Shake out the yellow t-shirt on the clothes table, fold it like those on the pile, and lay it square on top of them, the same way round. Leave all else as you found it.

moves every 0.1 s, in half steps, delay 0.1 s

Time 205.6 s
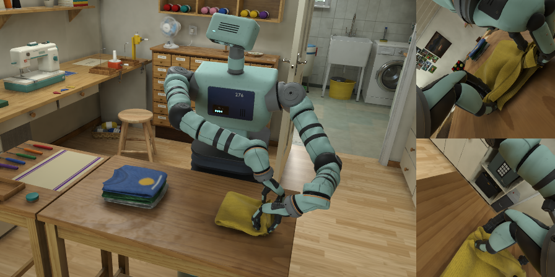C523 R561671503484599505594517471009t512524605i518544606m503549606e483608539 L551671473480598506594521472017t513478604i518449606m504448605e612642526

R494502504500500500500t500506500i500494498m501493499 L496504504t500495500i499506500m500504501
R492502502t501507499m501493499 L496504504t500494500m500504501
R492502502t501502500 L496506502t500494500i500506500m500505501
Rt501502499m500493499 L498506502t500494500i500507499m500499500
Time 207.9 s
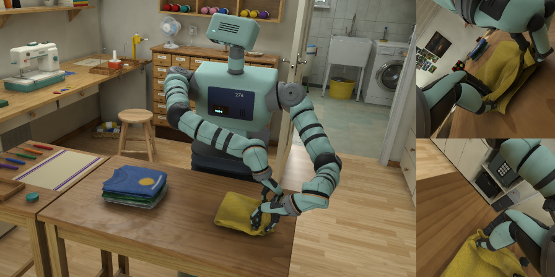C523 R560671503483598506594517471002t511527605i515540605m503543606e482608539 L551671473479598506593522472029t513482605i519441607m503440606e612642526

L504492498i499493498m501492499
L506492500500500504500i500500501m500499500
L506494500i501503501m500503500
L504496498502500502500
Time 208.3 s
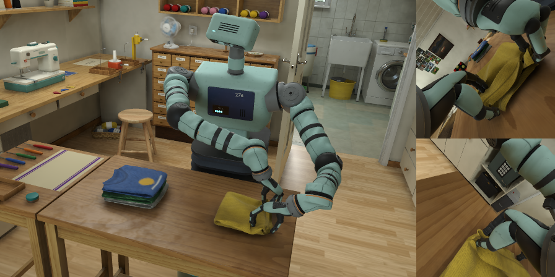C523 R560671503483598505594517471002t511527605i515540605m503543606e482608539 L552670473476597507593525472045t513488604i517431605m504431605e613642526

L504498498i500502500m500502500
L506500500t500499500
L508500500
L508502500
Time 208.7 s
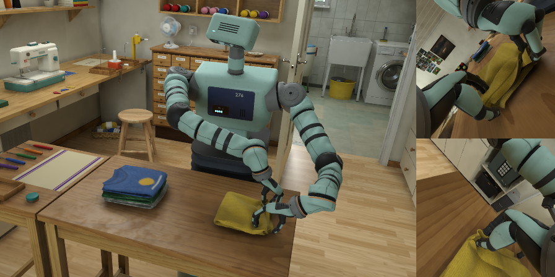C523 R560671503483598506594517471002t511527605i515540605m503543606e482608539 L554670472475597508592526472043t513488604i518433605m504433605e613641526

L506504500
L502504500
L500504500
L500506502t500501501
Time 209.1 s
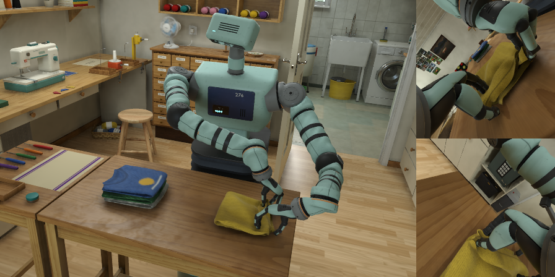C523 R560671503483598505594517471002t511527605i515540605m503543606e482608539 L555671472475597508592526472041t513487604i518433605m504433605e613641526

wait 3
Lt500503500
L498508502t500499500i500502500m500502500
L496508504t500496500i500505500m500505500
L492510506500498502500
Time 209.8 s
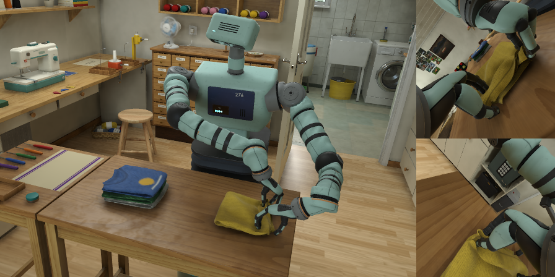C523 R560671503483598505594517471002t511527605i515540605m503543606e482608539 L555671472476597507593525472039t513486604i518434605m504434605e613641526

L490510505502498504500i500505500m500505500
L490510505502500504500t500496500i500505500m500505500
L490512505502500504500i500505500m500505500
L490512505502500504500t500501500i500505500m500505500
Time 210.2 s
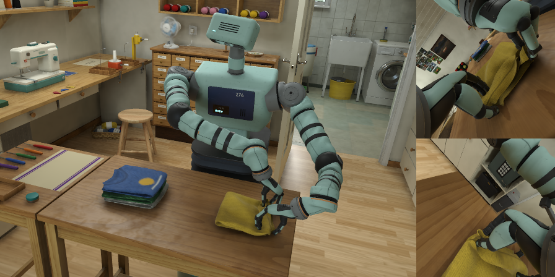C523 R560671503483598505594517471002t511527605i515540605m503543606e482608539 L554671472475597507593526473032t513485604i518440605m504440605e612642526

L488512505502500506500i500505500m500505500
L488514505i500505500m500505500
L488514505i500505500m500505500
L488516505504502506500t500499501i500505500m500505500
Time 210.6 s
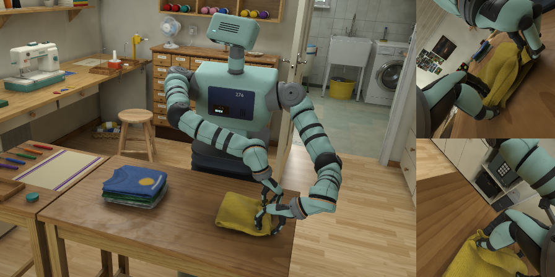C523 R560671503483598505594517471002t511527605i515540605m503543606e482608539 L553671472474596507592527473030t513488604i518446605m504446605e612642526

L488518505i500506500m500505500
L488518505502500506500i500506500m500505500
L488520505t500497501i500506500m500506500
L488520505t500496500i500507499m500506499
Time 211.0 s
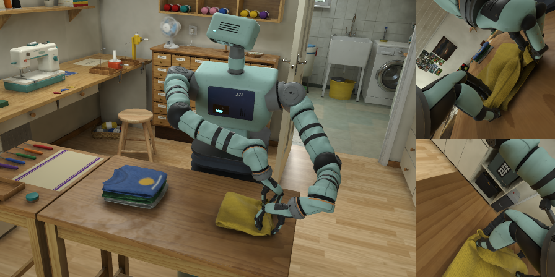C523 R560671503483598505594517471002t511527605i515540605m503543606e482608539 L552670473473596507592528473028t513492604i518452606m504451606e611642526

L488522505i500507499m500506499
L488522505t500495500i500506499m500506500
Li500505499
L492520506i500504499m500505500
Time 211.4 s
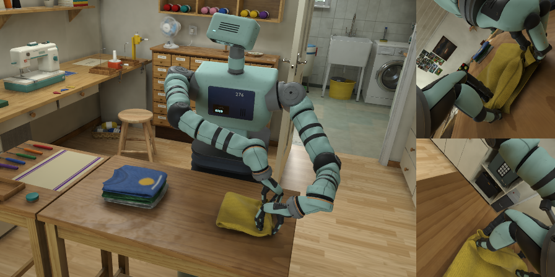C523 R560671503483598505594517471002t511527605i515540605m503543606e482608539 L551670473473596507592528473024t513495604i518458605m504458606e611642526

L492518506t500487500i499503499m500502499
Lt500480498i499507497m500503497
L494516504504500506500t501475497i499509496m500504497
Lt501478497i499508496m500505498
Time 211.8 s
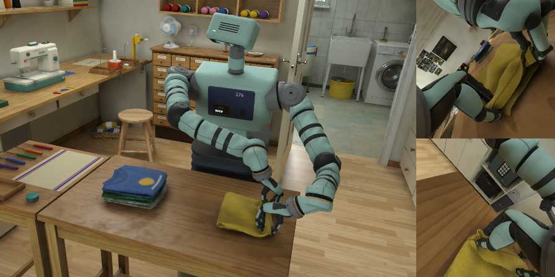C523 R560671503483598505594517471002t511527605i515540605m503543606e482608539 L551671473473596508592528472012t513487604i518464603m504462604e611643526

L496510504t501485498i498507497m500505499
Li497506497
Lt501484497
Lt501483497i499506497
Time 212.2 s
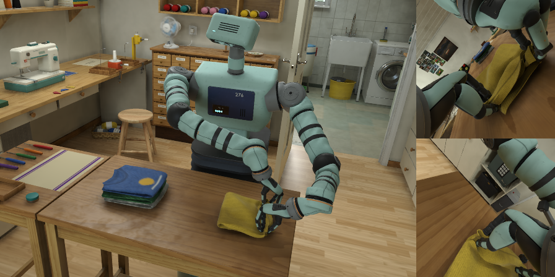C523 R560671503483598505594517471002t511527605i515540605m503543606e482608539 L551671473471595508591530473005t513482604i518465603m503463604e611643527

hold
hold
R498498502500498500500 L496510506t501483496
R496494502 L494506506502502500500
R496490502498500498500 L494502506500502498500
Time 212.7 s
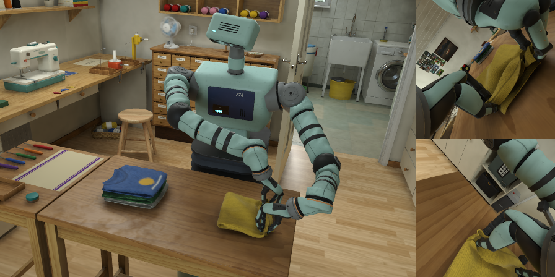C523 R559671503483598505594518472002t511528605i515540605m503543606e481608539 L550671473471595509591530472005t513481604i516465603m503463604e611643526

R496486502498500496500 L494494506498500494500
R496480504498500496500 L496486506498500492500
R496476504498500496500 L496480504498500492500
R494474506498500496500m501494497 L494474504497500490500
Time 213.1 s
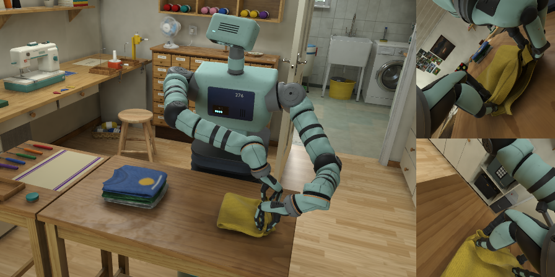C523 R559667503486599504595514472001t511528605i514541605m503543606e478606538 L550669473477597507593525472004t513480604i516464603m503463605e612641526

R492472506498500496500 L492472506495500488500
R490470505498500494500 L490470505497500488500
R490472505 L490470505498500492500
R494482504 L494480506
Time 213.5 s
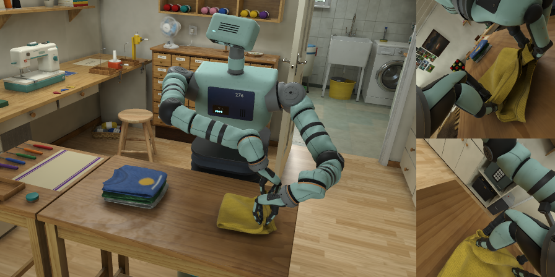C523 R557661503490599502595511471001t511528605i514541605m504543606e474603538 L548663474485599505594516471004t513480604i516464603m503464604e612638524

R498492502 L498492504500500498500
hold
hold
R502510502 L504508500500500502500
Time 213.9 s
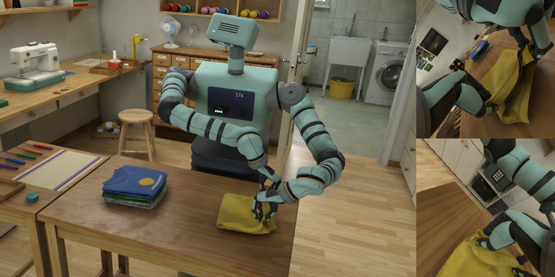C523 R557661503489599503595511471001t511528605i514541605m504543606e474602538 L548662474485599505595515471004t513480604i516464603m503464604e613637523

R506524502502500502500 L508520498500500506500
R508532502504500506500 L510526497502500508500
R508532500502500506500 L508526498502500506500
R506524500500500504500 L506520500
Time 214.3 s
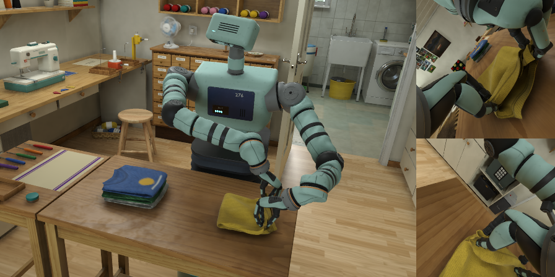C523 R559667503486599505595515472001t511528605i514541605m504543606e479606538 L550668473481598506594520472004t513480604i516464603m503464604e612640525

R502514502 L502512502500500502500
R498506504
hold
R498498502
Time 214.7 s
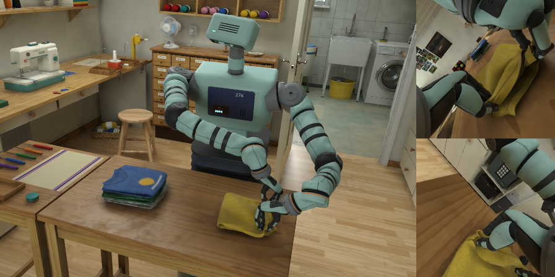C523 R559670503485599504595515472001t511528605i514541605m504543606e480608539 L550670473480598506594521472004t513480604i516464603m503463604e612641526

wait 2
L500498504500500496500
L500496504498500494500t501490498i501498500m500496500
L500494502t500501500i502479504m500481502
L500492502t500509500i501470502m500474501
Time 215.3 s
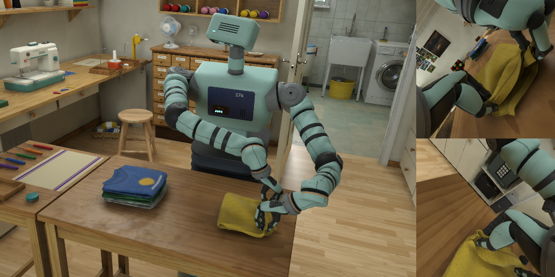C523 R559670503485599504595515472001t511528605i514541605m504543606e480608539 L551670473482598505594519471006t513479604i517461604m502461605e612640525

L500490500500504500500t500512500i500476500m501477500
L500486498500508500500i500484498m501485499
L500484498496514502500t500504500i500493499m501491499
L502484498494520504500
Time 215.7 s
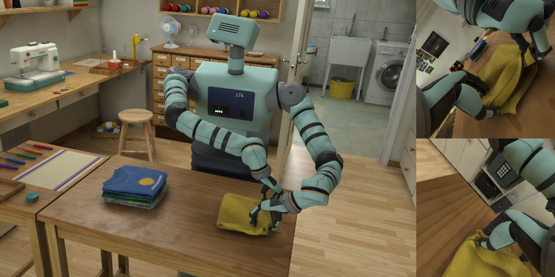C523 R559670503485599504595515472001t511528605i514541605m504543606e480608539 L551668473482598506593519467043t513489604i518434605m503435605e611638524

L500482498492524504500m500498500
L500482496492528504500
L498482496492532504500
L498482494492534504500
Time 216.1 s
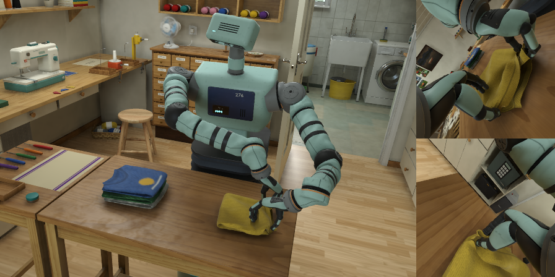C523 R559670503485599504595515472001t511528605i514541605m504543606e480608539 L551665471480598504584519449046t513490604i518432605m503431605e607634520

L498486494494534506500
L496490494494534506500
L496492496494532504500
L498492496496530502500
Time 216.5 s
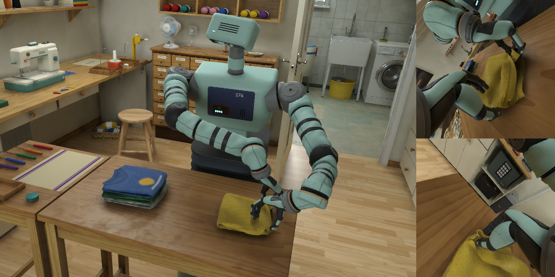C523 R559670503485599504595515472001t511528605i514541605m504543606e480608539 L551663469477597505566519428046t513490604i518432605m503431605e600628515

L498494498496526502500
L498496500496522502500
L498496502498512502500
L498496502500504500500
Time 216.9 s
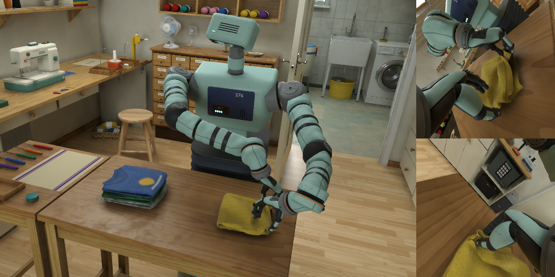C523 R559670503485599504595515472001t511528605i514541605m504543606e480608539 L551662468475597507551519416046t513490604i518432605m503431605e594624512

hold
hold
hold
L502506508502500500500
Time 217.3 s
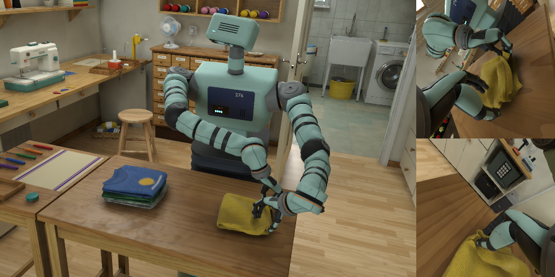C523 R559670503485599504595515472001t511528605i514541605m504543606e480608539 L551662468476597507551519416046t513490604i518432605m503431605e594623512

L501518510502500502500
L501524510
L500524506
L498518504
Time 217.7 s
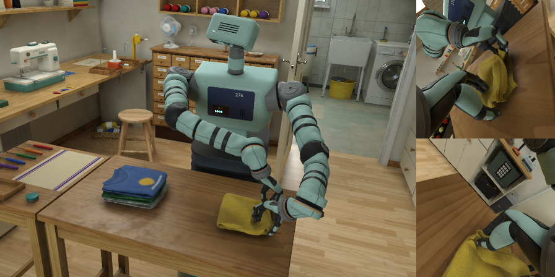C523 R559670503485599504595515472001t511528605i514541605m504543606e480608539 L551668469475596508551520416046t513490604i518432605m503431605e593626513

L498512504
L500508504
L500504506
hold
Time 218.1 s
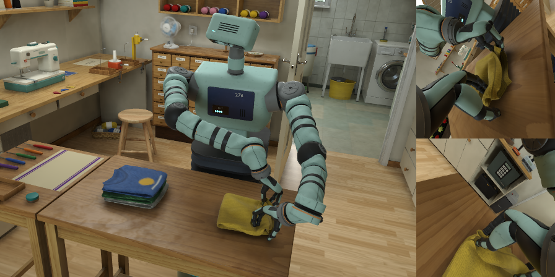C523 R559670503485599504595515472001t511528605i514541605m504543606e480608539 L551671469475596508551521416046t513490604i518432605m503431605e592626513

hold
L500496504
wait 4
L500496506
hold
hold
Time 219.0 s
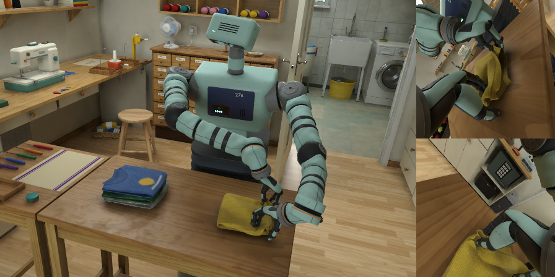C523 R559670503485599504595515472001t511528605i514541605m504543606e480608539 L551671469475596508551520416046t513490604i518432605m503431605e592626513

L498496508502498500500t500497500i500503500m500502500
L495498510504496502500t500494500i500505500m500505500
L495498510504496502500i500505500
L495498510504498502500i500505500m500505500
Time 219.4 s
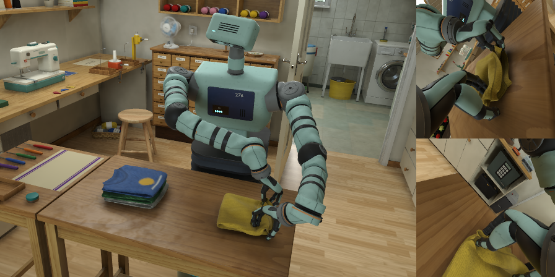C523 R559670503485599504595515472001t511528605i514541605m504543606e480608539 L550671470474596510552522418038t512486604i518436605m503435605e592627514

L495498510504498502500t500496500i500504500m500504500
L495498510504498502500t500496500i500504500m500504500
L495498510504498502500i500504500m500504500
L495500510504498502500t501496500i500504500m500504500
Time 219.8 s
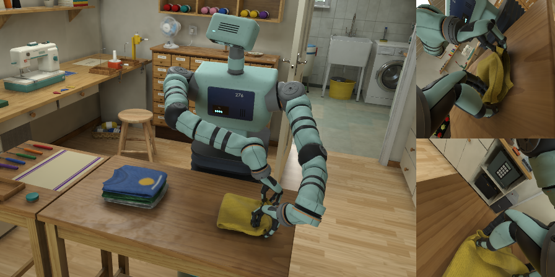C523 R559670503485599504595515472001t511528605i514541605m504543606e480608539 L550671471472595512553526419029t512482604i518441605m503440605e593628514

L495500510502498502500t501496500i500504500m500504500
L495500510502496502500i500504500m500504500
L495500510504496502500t501496500i500504500m500504500
L495500510504498502500i500504500m500504500
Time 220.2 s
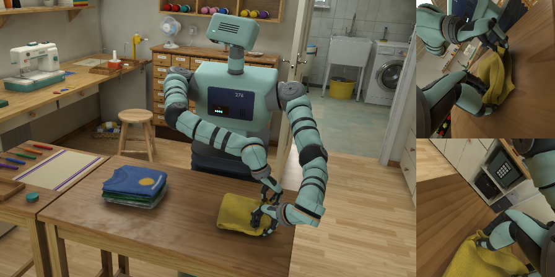C523 R559670503485599504595515472001t511528605i514541605m504543606e480608539 L549671472471595513554528421021t512479604i517445605m503445605e594629515

L493500510504498502500t501497500i500504500m500505500
L495500510504498502500t501497500i500504500m500505500
L495500510504498502500t501497500i500504500m500505500
L495502510502498502500t501497500i500504500m500505500
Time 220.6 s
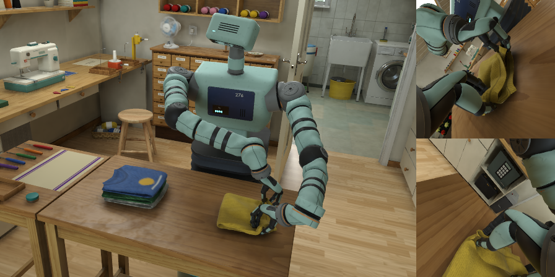C523 R559670503485599504595515472001t511528605i514541605m504543606e480608539 L548671473469594515555530422013t512475604i517450605m503450605e594630515

Lt501497500i500504500m500505500
Lt501497500i500504500m500505500
L500498504t501496500i500505500m500506499
L500496504t501496500i500505500m500506499
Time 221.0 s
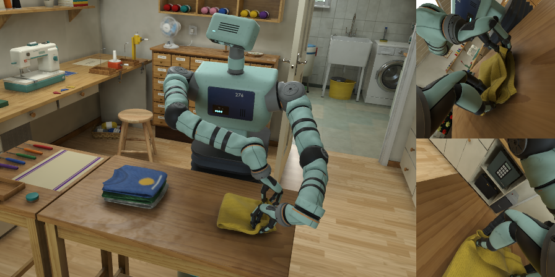C523 R559670503485599504595515472001t511528605i514541605m504543606e480608539 L548671474468594515555531422007t512474604i518454606m503454606e595631515

Lt501495500i500506499m500507499
Lt501494500i500507498m500506499
Lt501496500i500504499m500504499
Lt501490498i499507498m501504498
Lt502484495i499511496m501506497
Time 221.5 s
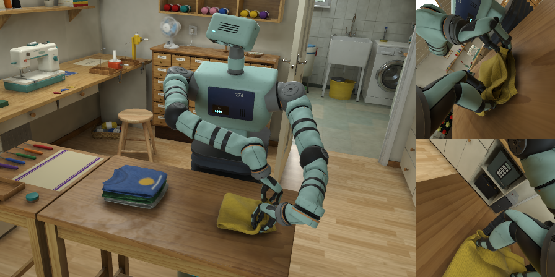C523 R559670503485599504595515472001t511528605i514541605m504543606e480608539 L548671474468594515555531422004t512473606i518456606m503458606e595631515

Lt502480493i498514494m501508496
hold
Lt502480493m501508496
Li495510495
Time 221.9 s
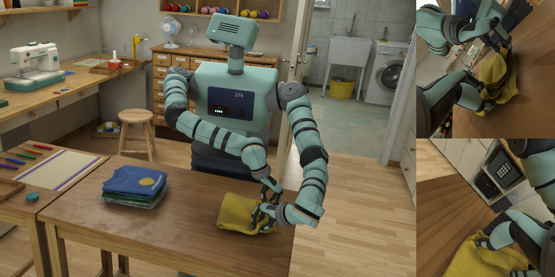C523 R559670503485599504595515472001t511528605i514541605m504543606e480608539 L548671474468594515555531422001t513473605i522460605m502459606e595631515

Lm502508496
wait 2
L500500504
hold
L500500502
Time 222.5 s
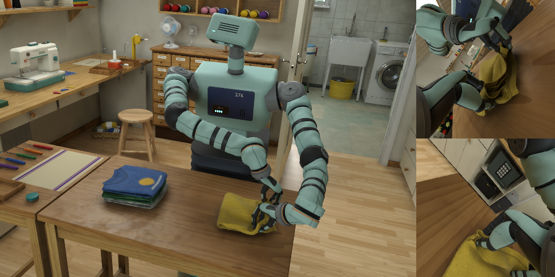C523 R559670503485599504595515472001t511528605i514541605m504543606e480608539 L548671474468594515555531422001t513473605i522460605m504459606e595631515

R500494502 L500498500
R498492502 L500492502500496496500
R496488502 L498486504498492494500
R496482504500500498500 L498480504494488492500
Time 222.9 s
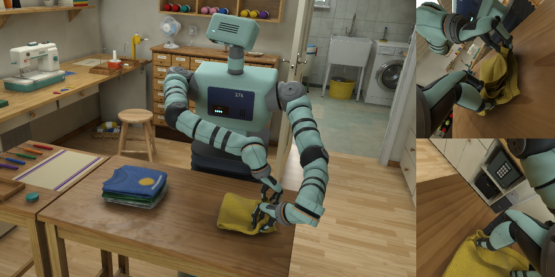C523 R559669503485599504595515472001t511528605i514541605m504543606e479607539 L548670473470594514558529424001t513473605i522460605m504459606e596631516

R496478506500500496500 L496474506493484490500
R494474506498500496500e486484497 L496468508495482486500
R490470505498500496500 L494466508497480486500
R488468505498500496500 L490466505497478486500
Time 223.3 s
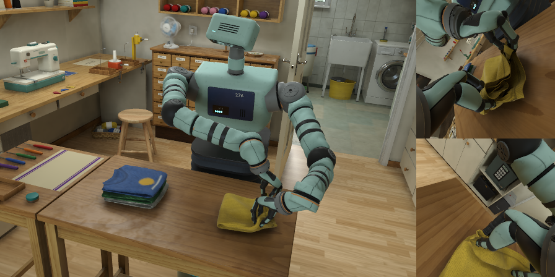C523 R558664503488599504595512472001t511528605i514541605m504543606e476603538 L547664474479598506570520432001t513473605i522460605m504459606e603632517

R488470505498500496500 L488468505497480486500
R492476506 L490474505499486490500e500498500
R494482504 L494482506498490496500
R496488504 L496490504
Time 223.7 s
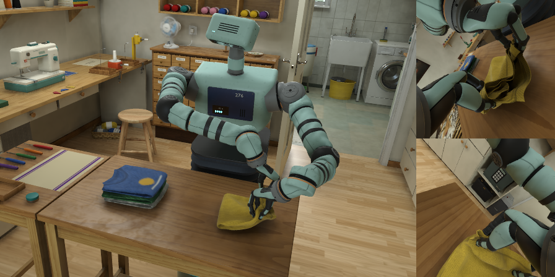C523 R556659504490599503595510471001t511528605i514541605m504543606e473601538 L546659474486599502579512440001t512473605i522460605m504459606e605632518

hold
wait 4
L500496502
hold
hold
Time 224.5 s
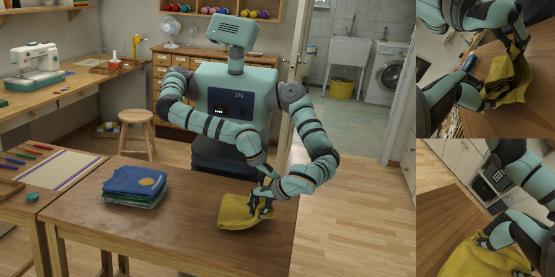C523 R556659504490599503595511471001t511528605i514541605m504543606e472600538 L546659474486599502580513441001t512473605i522460605m504459606e605632518

L498496502
R496492504 L496492502500498498500
R492484506500500498500 L492486504
R486474507 L486478505500494496500
R482464509500500498500 L482470507500492496500
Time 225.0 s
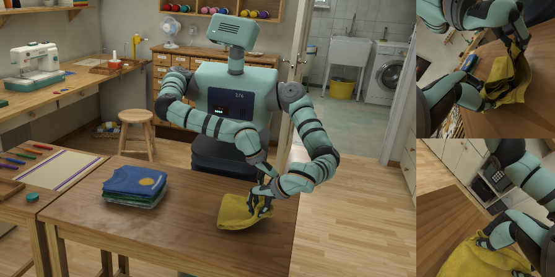C523 R555656504491600503595510471001t511528605i514541605m504543606e470599538 L544657474487599502581511443001t512473605i522460605m504459606e605631517

R475456511498500496500 L476462507500490496500
R469450512498500494500 L470458508500488494500
R463446512 L463454510500488492500
R461446514500500496500 L461452510500486494500
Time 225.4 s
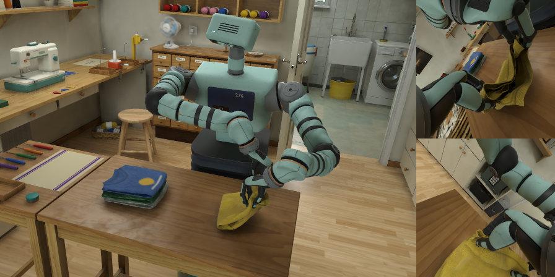C523 R548646506494600502596506471001t511528605i514541605m504543606e461593539 L538648475492600501586508450000t512473605i522460605m504459606e603627515

R459446514 L459452510500486494500
R457446514500500498500 L457452510500488494500
R455448514500500496500 L457452512500488494500
R455448516500500496500 L457452514500488496500
